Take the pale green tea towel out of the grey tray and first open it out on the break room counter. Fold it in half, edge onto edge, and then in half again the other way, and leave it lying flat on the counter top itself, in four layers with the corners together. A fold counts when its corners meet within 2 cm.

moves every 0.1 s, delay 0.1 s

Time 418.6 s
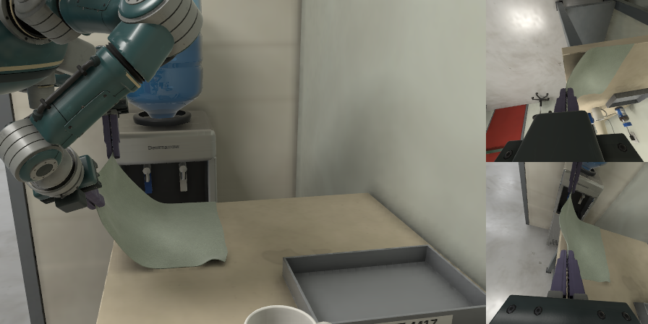C518 R440573425501561579596478515002e476499396 L430573489514582445599494516002e369532536

R501485503500500507500 L500484503499500506500
R501488502499500507500 L501487502499500505500
R501490502499500506500 L501490501
R502492502499500505500 L501493501499500502500
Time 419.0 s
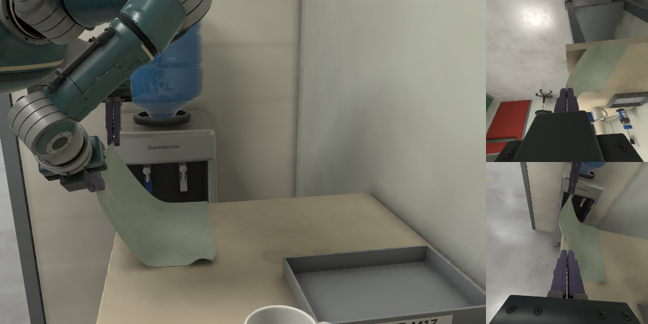C518 R440567426495561579598488515002e479492400 L430567490508582443599502516002e373529536

R502495501500500504500 L501496501500500502500
R502498501500500503500 L501498502
R501499500500500502500
hold
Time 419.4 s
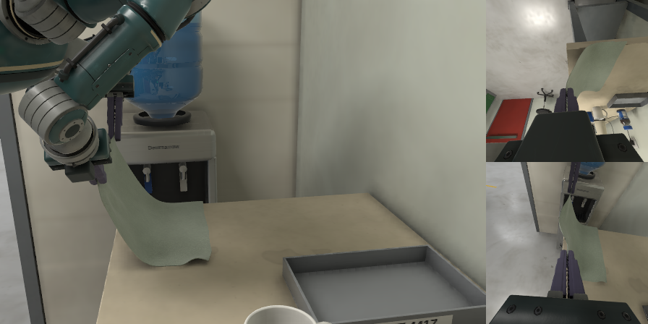C518 R441565426492561579599493515002e479490401 L431565491506582443599504516002e374528536

hold
R500500500
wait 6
R500497501e503502504 L500497500
R500495502 L500494501
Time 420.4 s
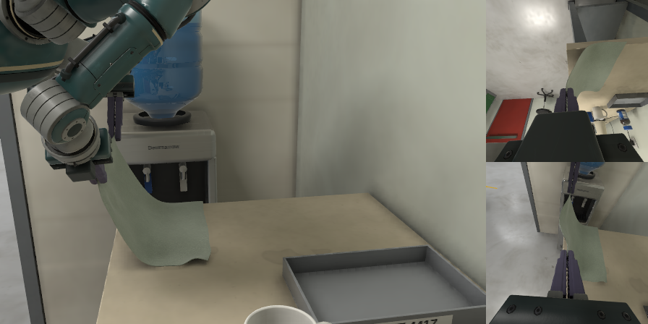C518 R441565427492561579599493515002e480490402 L431565491506582443599503516002e374528536

R499494502500500499500 L500493502
R500494502 L500494502
R500494502 L501494502
R500496501 L502495502
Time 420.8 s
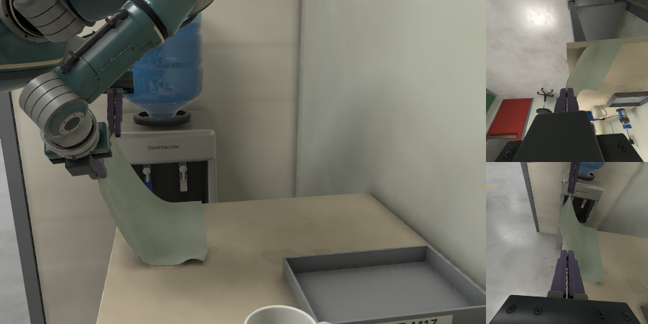C518 R441563427493561579598492515002e481490403 L431563492506582443599503516002e374526537

R501497501 L502497501
L502499501
R504501501e502501504 L504500501500500499500
R506503501e502502505 L507502501
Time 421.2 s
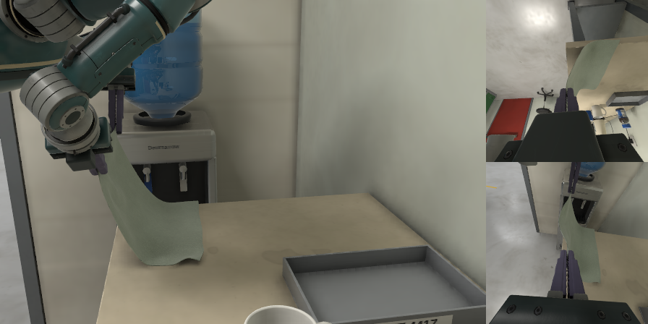C518 R441562428493561579599492515002e481489404 L431562492506582443599503516002e375526537

R510504501e503501506 L510504502500500498500
R512505502e503500506 L513505502501500497500
R515507502e503500507 L515506502501500496500
R516509502e504501508 L516507502501500496500
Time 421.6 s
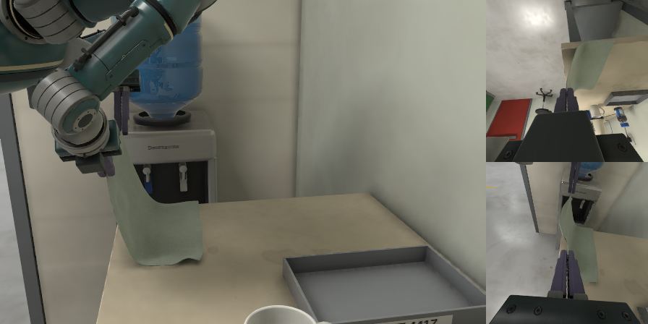C518 R445564428492561579598492516002e482490407 L436563493509582444599500515002e378526535

R517509502e504501507 L516507503501500495500
R517509502500500501500e503500506 L516508502501500495500
R517511502499500502500 L515510502501500495500
R516512502499500503500 L515511501501500496500
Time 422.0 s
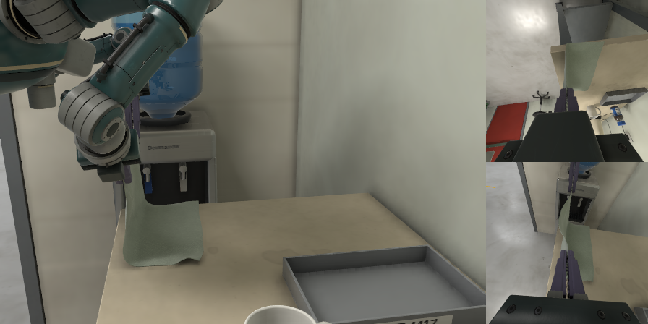C518 R452567429491561579599493516002e483490409 L442567493514582444599494515002e380527533

R515513502499500505500 L515513501501499495500
R515516501499500507500e498500495 L515516501501499495500
R516519502498501508500 L514518502501500494500
R517520502498501509500 L514519502501500494500
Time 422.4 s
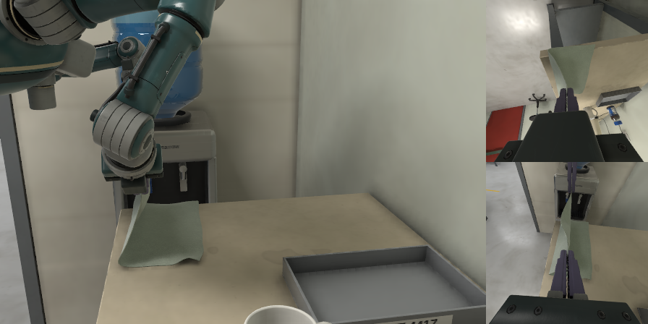C518 R458573430486561578599501516002e483490408 L448572494519582445598487515002e382529531

R516520502498500510500 L514520502501500494500
R515520502498500511500e496509489 L514520502501500494500
R515520502498500510500 L513520502501500494500
R515520502498500509500 L512519502501499494500
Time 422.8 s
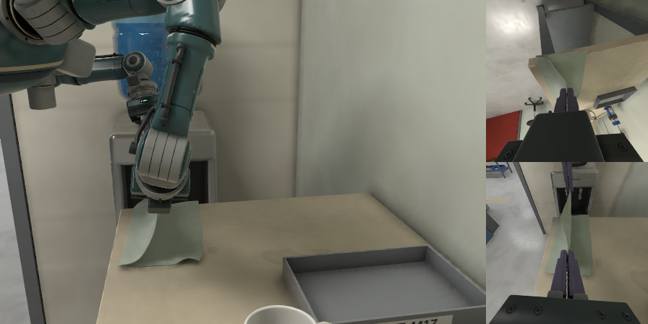C518 R465581431478560577597516516002e481494404 L454580495525580446597480515002e383531527

R513519501498500508500 L511518502501499495500
R512517501498501507500 L511517501501500496500
R512516502498501506500 L510516501501500496500
R512516502498500506500 L509515502501500496500
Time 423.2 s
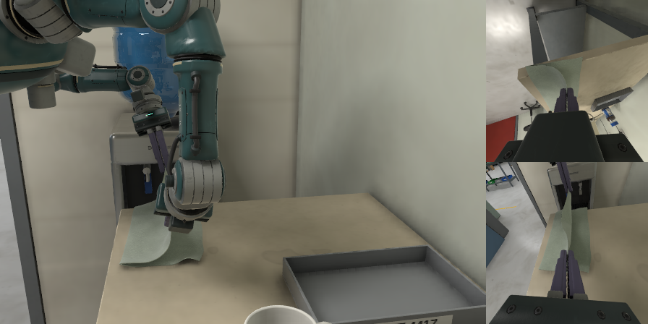C518 R470589431471559576595526515002e479501400 L458587495530579447595473515002e385533523

R511516501499500505500 L509515503501500496500
R510515500499501505500 L509514501501500496500
R508513500499501504500 L508513501501499497500
R506510500499500504500 L506511501501499497500
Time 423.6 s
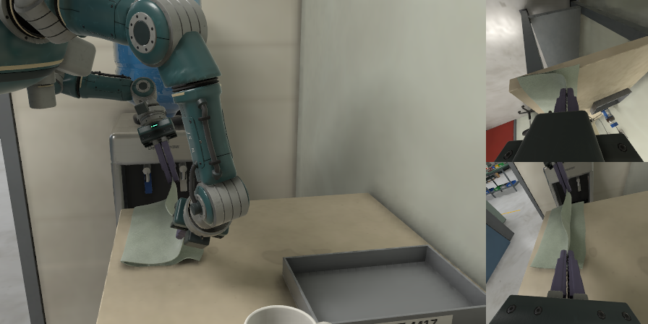C518 R474595432467558575593534515002e474510395 L462593496535578447594468514002e388533519

R506509501499500503500 L505510501
R506510501499501503500 L505510501501500498500
R505510501499500503500 L505509501501500498500
R503506501 L503506501
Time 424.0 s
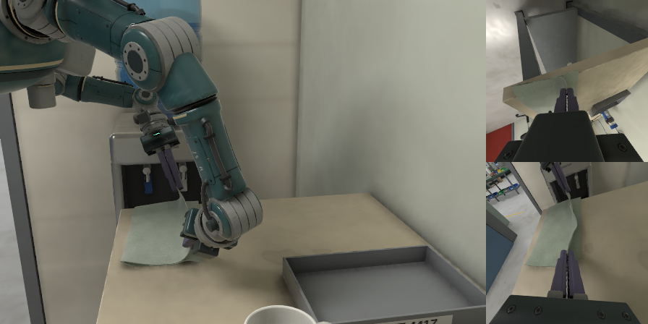C518 R477599432465557575591538514002e474516397 L464597496537577448593465514002e390533516

L501502501500500499500
L500500500
hold
hold
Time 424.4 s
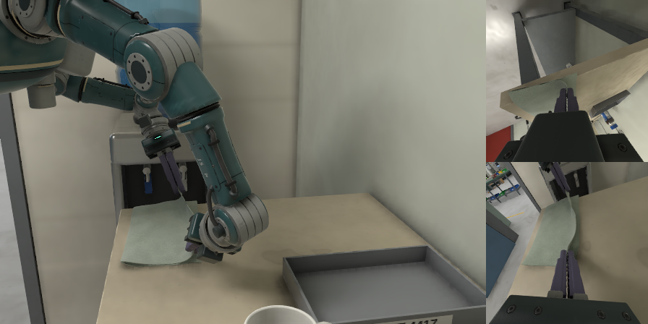C518 R477600432464557574591539514002e474517398 L464598496538577448592464514002e391533515

L501500500500500500514
L502499500500500499512
L503498500
L502498501500500499517
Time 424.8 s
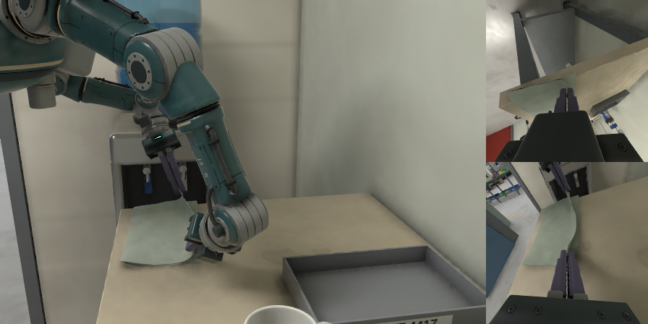C518 R477600432464557574591539514002e474517398 L465598496539576448592463514010e391532515

L503497501500500498500
L503497501501500498508
L502497501501500497500
L501497502500500497509
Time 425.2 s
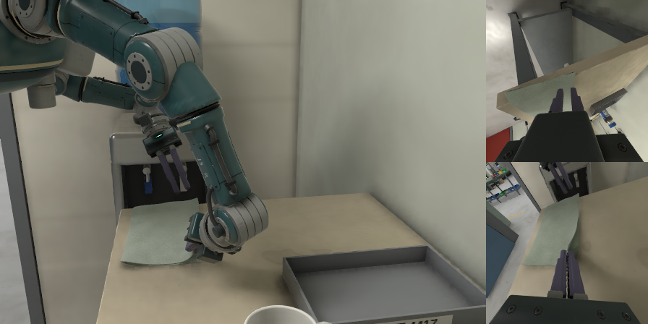C518 R477600432464557574591539514002e474517398 L466597496541576449591461514021e390533516

L499495503500500498500
L499493503500500499500
L498491504500500499500
L498489505500500499500
